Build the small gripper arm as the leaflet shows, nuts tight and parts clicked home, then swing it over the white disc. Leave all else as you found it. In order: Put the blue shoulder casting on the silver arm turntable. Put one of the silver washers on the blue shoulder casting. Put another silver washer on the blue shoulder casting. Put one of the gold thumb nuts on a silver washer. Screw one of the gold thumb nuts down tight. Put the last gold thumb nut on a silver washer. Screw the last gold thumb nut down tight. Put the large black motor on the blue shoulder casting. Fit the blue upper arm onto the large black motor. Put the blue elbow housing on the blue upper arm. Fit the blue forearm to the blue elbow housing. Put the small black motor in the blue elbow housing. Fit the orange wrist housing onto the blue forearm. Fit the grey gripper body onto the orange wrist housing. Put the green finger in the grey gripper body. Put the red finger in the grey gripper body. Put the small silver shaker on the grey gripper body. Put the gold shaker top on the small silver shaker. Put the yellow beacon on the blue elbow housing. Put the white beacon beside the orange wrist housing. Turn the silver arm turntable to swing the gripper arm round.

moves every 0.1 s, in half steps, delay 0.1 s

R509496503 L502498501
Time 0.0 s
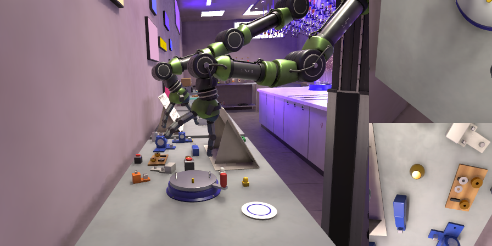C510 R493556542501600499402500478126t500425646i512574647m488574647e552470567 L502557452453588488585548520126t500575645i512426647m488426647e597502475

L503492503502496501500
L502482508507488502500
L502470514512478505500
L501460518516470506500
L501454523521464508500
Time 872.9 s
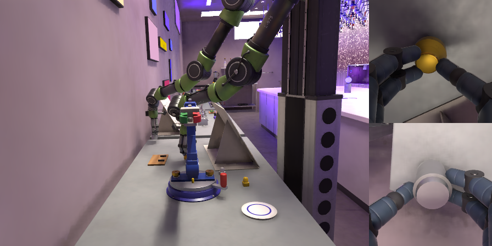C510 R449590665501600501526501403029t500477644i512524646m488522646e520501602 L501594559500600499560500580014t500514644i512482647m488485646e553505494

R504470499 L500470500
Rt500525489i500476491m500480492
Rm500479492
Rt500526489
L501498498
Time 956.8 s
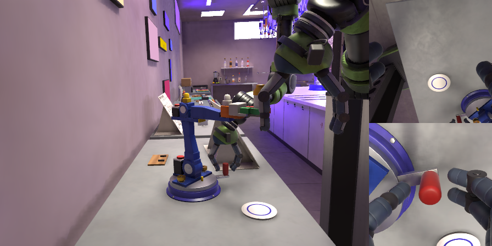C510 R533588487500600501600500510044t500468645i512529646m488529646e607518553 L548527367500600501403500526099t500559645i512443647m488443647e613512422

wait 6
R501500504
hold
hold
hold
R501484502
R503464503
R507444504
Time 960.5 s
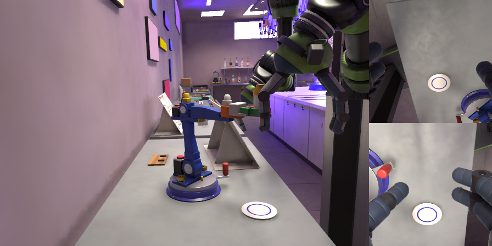C510 R560554494500600501600500496046t500468645i512531646m488530646e615517569 L548527367500600501403500526099t500559645i512443647m488443647e613512422

done
